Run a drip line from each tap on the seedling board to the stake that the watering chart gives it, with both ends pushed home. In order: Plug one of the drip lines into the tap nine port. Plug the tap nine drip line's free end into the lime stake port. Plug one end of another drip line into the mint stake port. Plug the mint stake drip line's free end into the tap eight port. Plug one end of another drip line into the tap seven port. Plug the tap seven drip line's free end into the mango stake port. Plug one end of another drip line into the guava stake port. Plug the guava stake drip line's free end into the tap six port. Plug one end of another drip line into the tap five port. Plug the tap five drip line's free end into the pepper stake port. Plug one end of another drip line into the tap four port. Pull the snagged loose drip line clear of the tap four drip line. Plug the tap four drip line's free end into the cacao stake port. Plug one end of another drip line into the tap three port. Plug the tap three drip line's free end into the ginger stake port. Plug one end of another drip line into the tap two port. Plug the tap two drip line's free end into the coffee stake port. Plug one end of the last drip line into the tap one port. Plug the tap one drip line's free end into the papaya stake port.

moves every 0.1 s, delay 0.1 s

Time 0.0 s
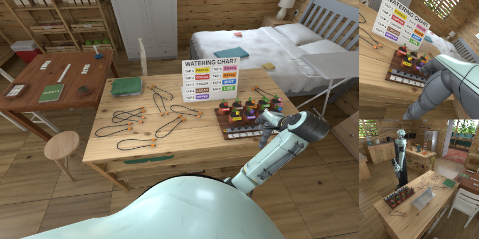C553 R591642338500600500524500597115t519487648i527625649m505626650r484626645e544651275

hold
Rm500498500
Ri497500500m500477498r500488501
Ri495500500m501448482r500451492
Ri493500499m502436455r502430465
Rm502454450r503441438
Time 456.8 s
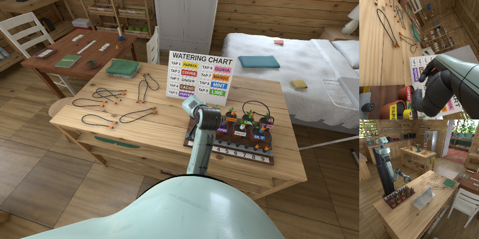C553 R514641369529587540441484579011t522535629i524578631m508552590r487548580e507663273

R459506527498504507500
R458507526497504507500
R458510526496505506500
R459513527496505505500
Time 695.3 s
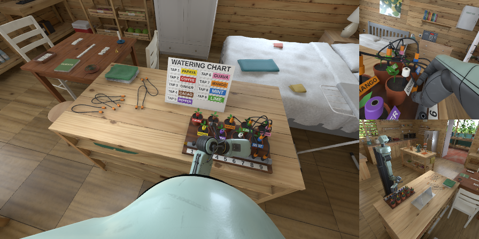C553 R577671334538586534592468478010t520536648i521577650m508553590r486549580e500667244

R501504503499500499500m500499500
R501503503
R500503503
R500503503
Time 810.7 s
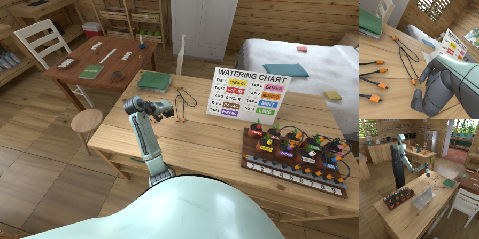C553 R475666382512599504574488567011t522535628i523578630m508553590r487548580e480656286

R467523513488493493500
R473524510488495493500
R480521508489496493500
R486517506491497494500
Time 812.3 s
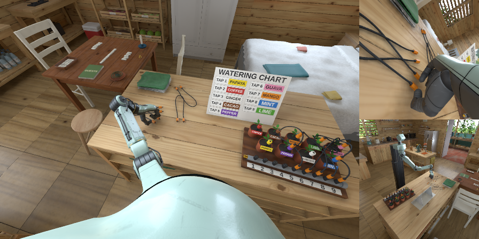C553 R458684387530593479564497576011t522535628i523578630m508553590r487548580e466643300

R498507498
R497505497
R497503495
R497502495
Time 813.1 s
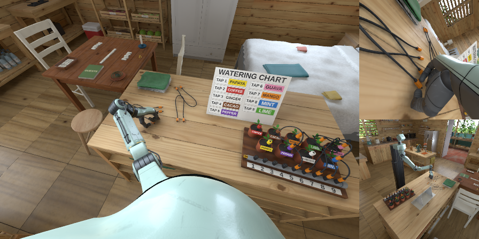C553 R455688385530593479565497576011t522535628i523578630m508553590r487548580e465644298

hold
hold
hold
hold
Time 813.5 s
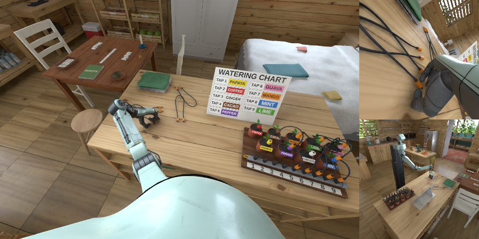C553 R455688384530593479564497576011t522535628i523578630m508553590r487548580e465644298

hold
R499501501
R498502502499500500500
hold
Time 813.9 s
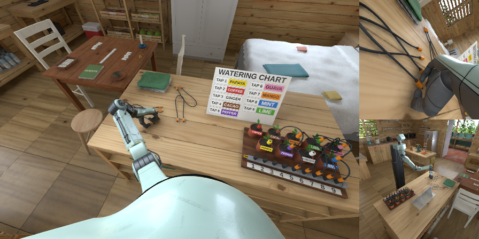C553 R455688385530593478564497576011t522535628i523578630m508553590r487548580e465644298

hold
R500501500
hold
R500501500
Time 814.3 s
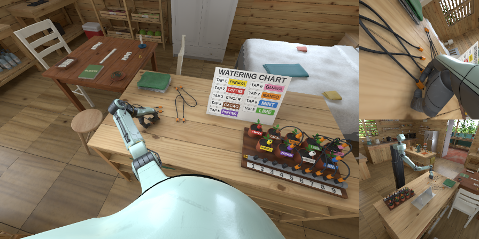C553 R455689385530593478564497576011t522535628i523578630m508553590r487548580e465643299

R500501500
hold
hold
hold
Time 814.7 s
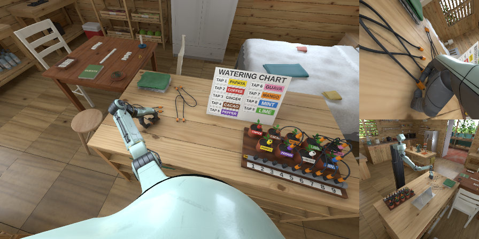C553 R455689385530593478564497576011t522535628i523578630m508553590r487548580e465643299

hold
R500501500
R500501500501500500500
R500501500
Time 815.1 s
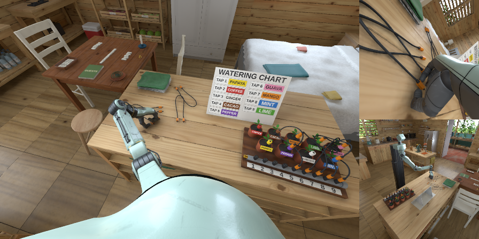C553 R455689385530593478564497576011t522535628i523578630m508553590r487548580e465643299

R500502500
Rt500499501i500500501
R500501500
hold
hold
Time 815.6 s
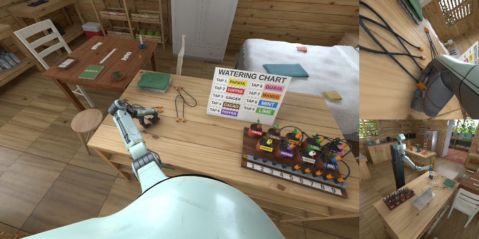C553 R455689385530593479565497576011t522535628i523578630m508553590r487548580e465643298

hold
Rt500503500i500497500
Rt500504500i500495500
Rt500504500
Ri500495500
R500501499t500502500i500495500
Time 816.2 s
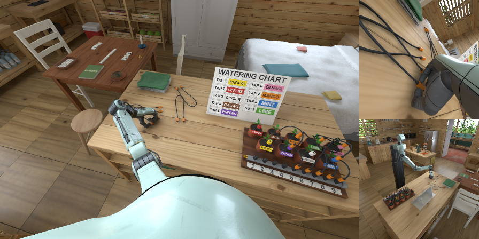C553 R455689385530593479565496576006t522538629i524574630m508553590r487548580e465643298

hold
Rt500502500i500498500
Rt500499499r500500499
Rt501501498i501497498m500500497r500500497
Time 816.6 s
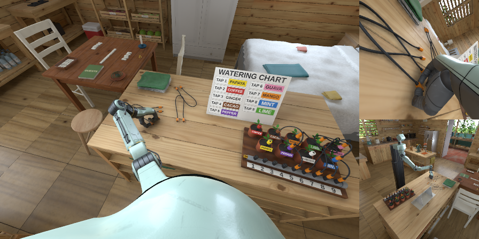C553 R455689385530593479565496576003t522540629i524571630m508553590r487548580e465643298

Rm500500496r500500496
Rt501503499i501496499r500500496
Ri500497500m500500496r500500497
Rm500500496r500501497
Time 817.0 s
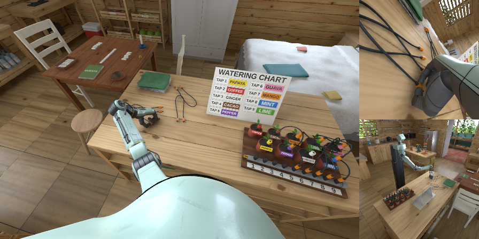C553 R455689385530593479564497576002t523540627i525569629m508553586r487548575e465643298

hold
R501500500t500503499
R501498500m500500501r500500501
R500496500i500497499
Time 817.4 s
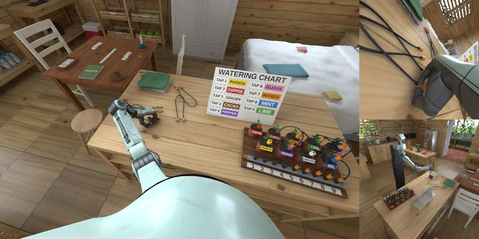C553 R455689385530593479564497576002t522540628i524569630m508553582r487549573e465643298

R500492500t500504499
R500490500i501496498m500500499r500500499
R500488500t501505499i501495498m500500498r500501498
R500490500m500500497r500501497
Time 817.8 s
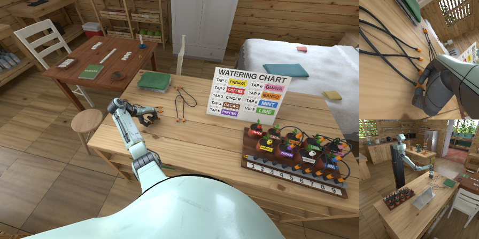C553 R455686385530593479564497576001t522541628i525569630m508553583r487549574e465643298

Rt501506498i501494498m500500497r500501497
Rt500507497i501493497m500501497r500501497
Rm500501497r500501497
Rt500508497i501492496m500501497
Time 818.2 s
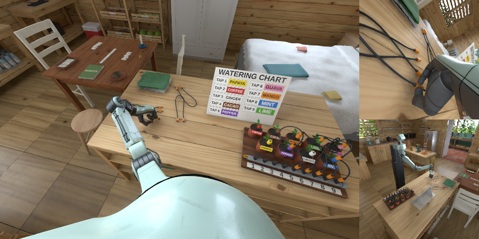C553 R455684385530593479564497576000t522541628i525568631m508553579r486551570e465643299

hold
hold
R500503500t501506498i501494497m500500499r500501499
R500506500t501505498i501495497
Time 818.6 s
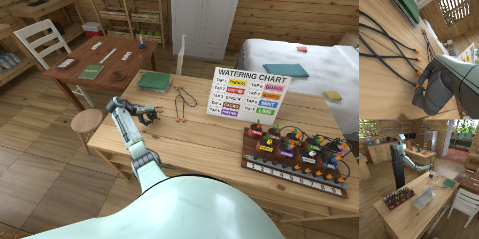C553 R455684385530593479564497576000t522541629i524568631m508554576r486551568e465643299

R500507499t501504498i501495498
R500507499i501496498
R500507500m500500501r500499501
R500506501t501503498m500500502
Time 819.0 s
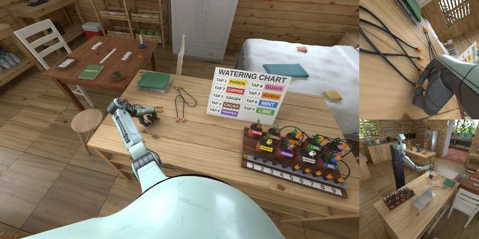C553 R455687385530593478565497576001t522541629i525568631m508554576r486552567e465643298

R500504500i500497498r500499502
R500503500m500500502
Rt501504499i501496499
Rt501505499i501496499m500500499
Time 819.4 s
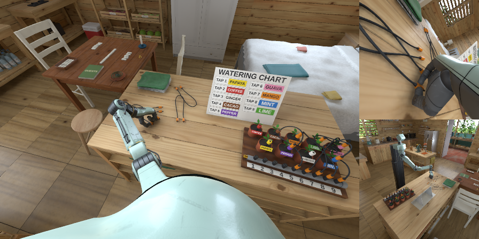C553 R455688385530593479565496576001t522541628i525568630m508554578r486551569e465643299

Ri501495498r500500499
Rt501506498
Ri501494497m500500499r500501498
Rt501505498i501496498
Rt500502499i500498499r500500501
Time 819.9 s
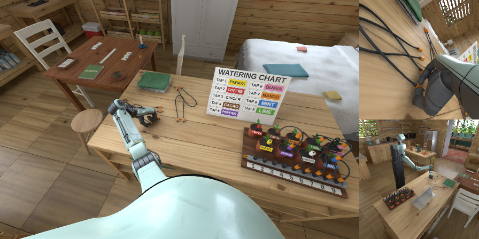C553 R455688385530593479565496576001t522541629i525568631m508554576r486552568e465643298

R500501500t500499500i500501500m500500501
hold
Rt500499500i500501500
Rt501499500i500501500
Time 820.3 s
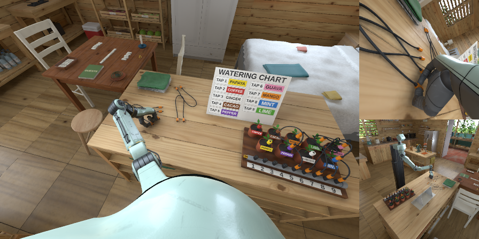C553 R455688385530593479564497576002t522540629i525569631m508554577r486551569e465643298

Rt500496500i499503500
Rt500493500i499508500m500499503r500499503
Rt500495500m500499507r500498506
R500501500t500499500m500499509r500498508
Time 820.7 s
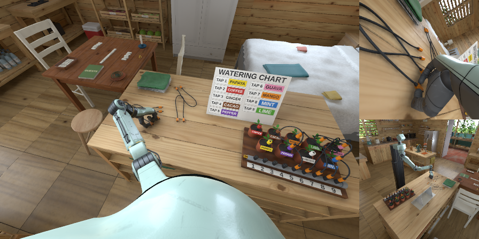C553 R455688385530593479564497576010t522534629i524574631m508553579r487551571e465643298

Rt501502500m500500507
Rm500500505r500499504
R500501500t500501500m500500503
Rr500500502
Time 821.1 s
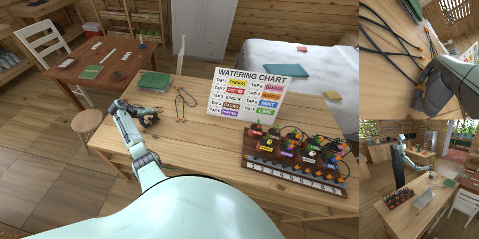C553 R455689385530593479564497576010t523535629i524577631m508552588r487548578e465643298

R500501499r500500501
R500501499
R500502500
hold
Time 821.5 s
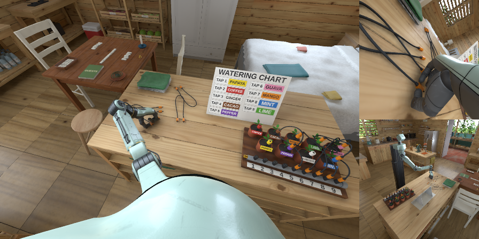C553 R455689385530593479564497576010t522536628i524577630m508552589r487548580e465643298

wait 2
Rt500503500i500497500
Rt500504500i500495500
hold
Ri500495500
R500501499t500501500i500496500
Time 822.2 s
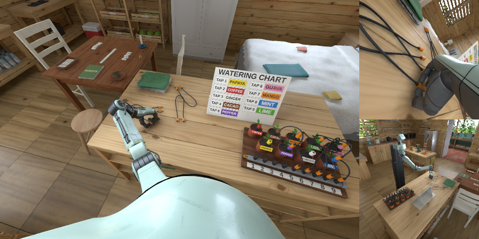C553 R455689385530593479565496576005t522539628i524573630m508552589r487548580e465643298

Rt500501500i500496500
Rt500498500i500499500
Rt501501499i501498499m500500499r500500499
Rm500500496r500500497
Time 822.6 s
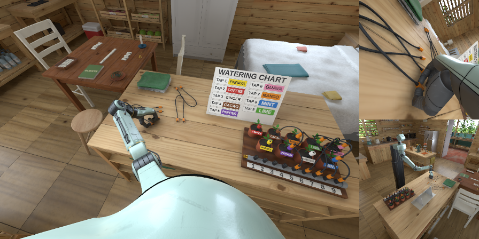C553 R455689385530593479565496576003t522539629i524571630m508552589r487548580e465643298

Rt501504499i501497499r500500496
Rm500500496
Rm500500496r500500497
Ri500497499r500501497
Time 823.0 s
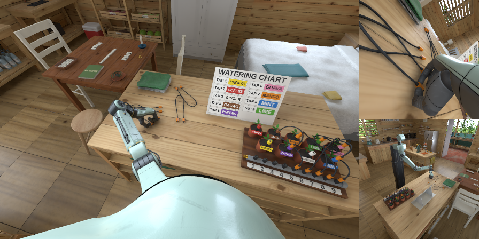C553 R455689385530593479565497576002t522540628i525570630m508552585r487548576e465643298

R500500500m500500499
R500498500m500500501r500501500
R500495500i500497499m500500502
R500492500t500503499i500496499
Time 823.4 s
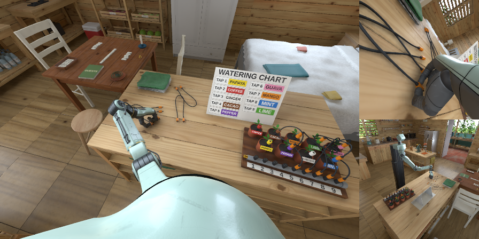C553 R455689385530593479564497576001t522540628i525570630m508552583r487549573e465643298

R500491500t500504498m500500499
R500489500t500505498i501495498m500500498r500500498
R501491500i501495498m500500497r500500497
R501496500t501506498i501494498m500500497
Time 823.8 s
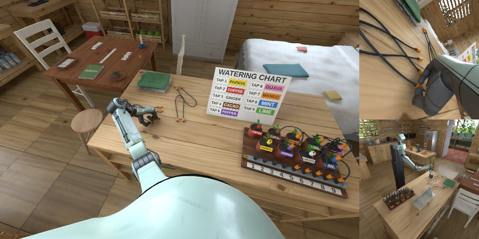C553 R455685385530593479564497576001t522541628i524569630m508552583r487550574e465643298

Ri501494497m500500497r500501497
Rt501508497i501493496m500501497
hold
R501499499m500501498r500501498
